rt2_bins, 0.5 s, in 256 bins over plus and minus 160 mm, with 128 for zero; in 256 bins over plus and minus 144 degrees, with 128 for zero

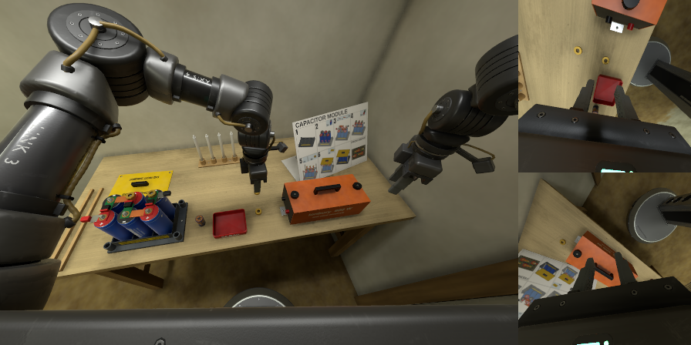R 404 -372 299, 0 0 -100, -87 49 0, 37. L 476 6 207, 0 0 -100, -99 -17 0, 38. Base. Camera 128 -1 674, 65 -1 -76, -1 -100 0

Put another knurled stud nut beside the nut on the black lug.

0 129 129 128 128 128 128 170 128 130 128 128 128 128 167 128 128 127
